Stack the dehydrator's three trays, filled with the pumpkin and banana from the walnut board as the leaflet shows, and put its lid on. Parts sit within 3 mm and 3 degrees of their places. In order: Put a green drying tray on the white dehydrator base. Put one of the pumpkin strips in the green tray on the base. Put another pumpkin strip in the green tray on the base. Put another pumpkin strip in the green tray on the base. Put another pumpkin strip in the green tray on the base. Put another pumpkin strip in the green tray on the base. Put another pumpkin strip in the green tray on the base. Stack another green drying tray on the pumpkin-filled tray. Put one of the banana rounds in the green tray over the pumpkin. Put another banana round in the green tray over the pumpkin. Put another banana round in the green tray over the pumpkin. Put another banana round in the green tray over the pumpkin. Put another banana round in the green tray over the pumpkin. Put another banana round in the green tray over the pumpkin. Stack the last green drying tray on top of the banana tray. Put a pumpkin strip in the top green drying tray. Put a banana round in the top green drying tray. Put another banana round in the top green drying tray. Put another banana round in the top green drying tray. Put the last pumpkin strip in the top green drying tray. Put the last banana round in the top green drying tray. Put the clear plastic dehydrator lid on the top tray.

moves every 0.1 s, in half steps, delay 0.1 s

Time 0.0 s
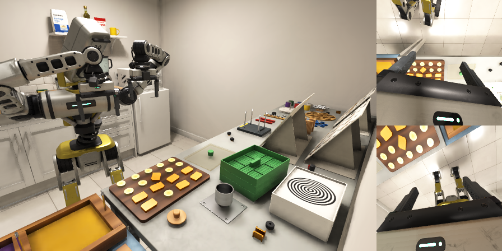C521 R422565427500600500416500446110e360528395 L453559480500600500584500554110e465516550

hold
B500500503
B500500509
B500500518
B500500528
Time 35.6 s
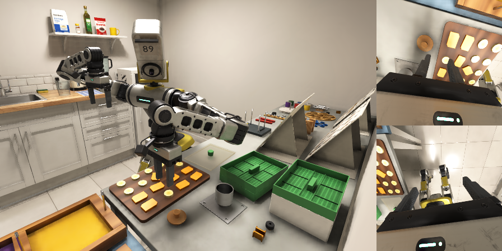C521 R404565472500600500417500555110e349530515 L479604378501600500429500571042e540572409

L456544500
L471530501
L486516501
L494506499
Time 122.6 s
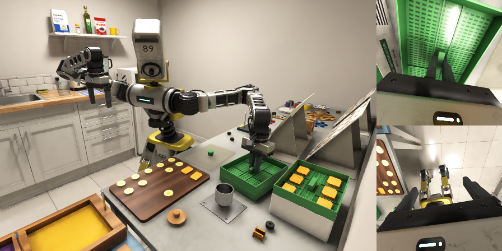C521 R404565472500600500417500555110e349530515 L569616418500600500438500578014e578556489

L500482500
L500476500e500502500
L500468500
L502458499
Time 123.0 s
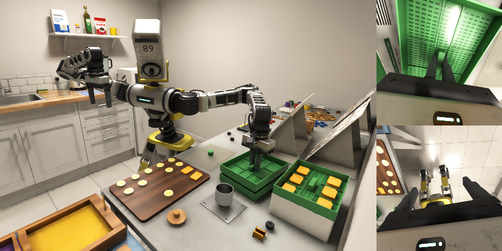C521 R404565472500600500417500555110e349530515 L569612418500600500438500578014e578556490

L502450499
L502444499
L506440495
L514442485500498500500e503492480
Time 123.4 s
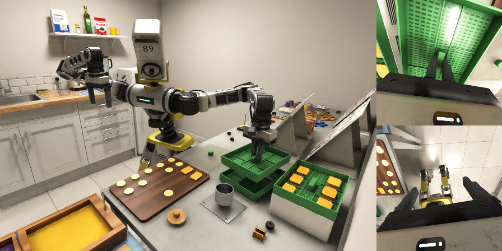C521 R404565472500600500417500555110e349530515 L569601418500600500438500578014e577552489

L519448476500496500500
L528462467500496500500
L535474460500494500500
L538486454500494500500
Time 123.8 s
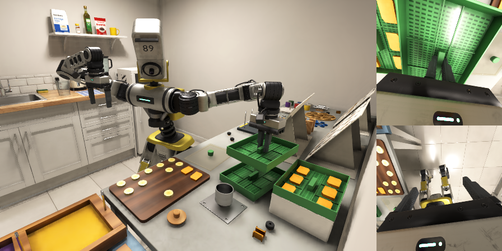C521 R404565472500600500417500555110e349530515 L574591412499600500436499577014e578550481

L540496453500494500500e498476457
L542500452499496498500
L542498452499496498500
L540498450499496498500
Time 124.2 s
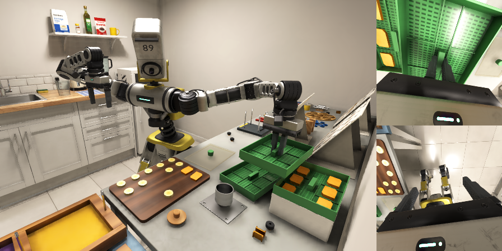C521 R404565472500600500417500555110e349530515 L583590401499600500433499574014e578547471

L540500450499494498500
L540500453
L542500452499496498500
L540500456
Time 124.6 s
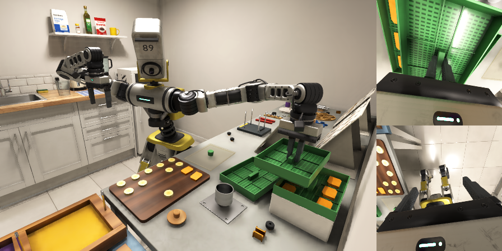C521 R404565472500600500417500555110e349530515 L592590391499600500430499572014e576548458

L533504461502496499500
L526510471
L521514477499498498500
L515512484
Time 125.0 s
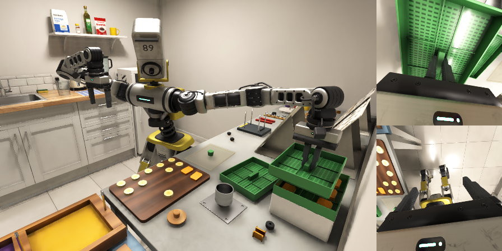C521 R404565472500600500417500555110e349530515 L599592383499600501429499570014e574550448

L512510489
L508508491
L505504494
hold
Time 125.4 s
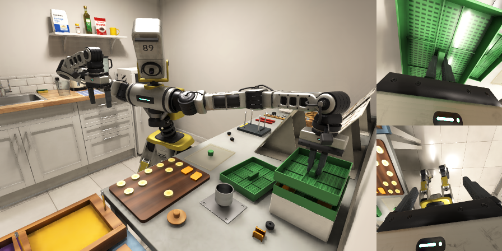C521 R404565472500600500417500555110e349530515 L601594380500600500428500570014e573551446

L500500500
hold
hold
hold
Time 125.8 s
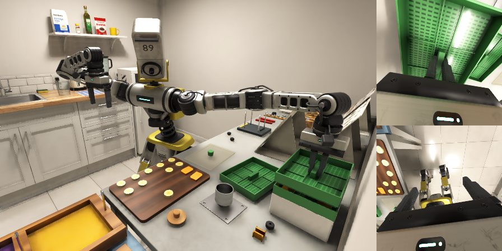C521 R404565472500600500417500555110e349530515 L601595380500600500428500570014e573551445

L500500500
L500504500
L499508498
L499506498
L500504500
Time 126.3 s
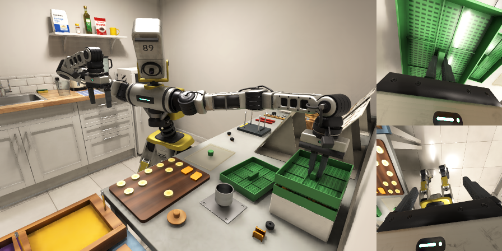C521 R404565472500600500417500555110e349530515 L601596380500600500428500570014e573552445

L500502500
L500500500
L500502500
hold
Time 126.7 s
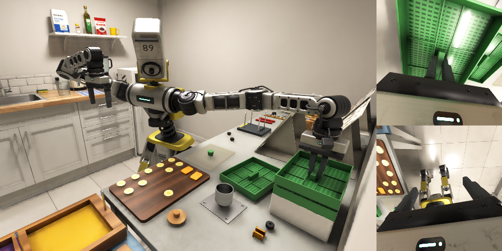C521 R404565472500600500417500555110e349530515 L601597380500600500428500570014e573552445

L500502500
hold
L501502502
hold
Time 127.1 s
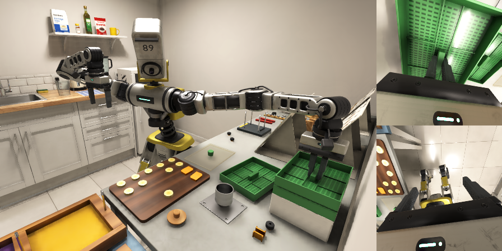C521 R404565472500600500417500555110e349530515 L602598380500600500428500570014e573552446

L500502500
hold
L498502501
L498502501
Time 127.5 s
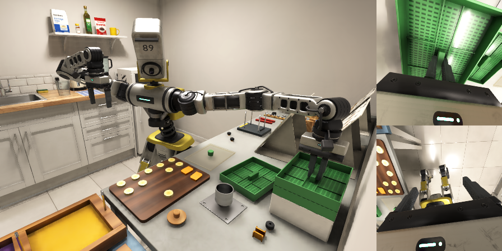C521 R404565472500600500417500555110e349530515 L601598380500600500428500570014e573552446

L500502500
L500502500
hold
L500504500
hold
L500500500
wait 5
L500500500500500500520
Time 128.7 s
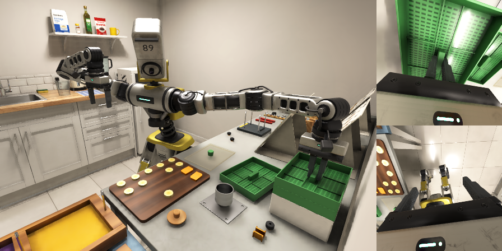C521 R404565472500600500417500555110e349530515 L601598380500600500428500570014e573552446

hold
hold
hold
L500498500
L500494500
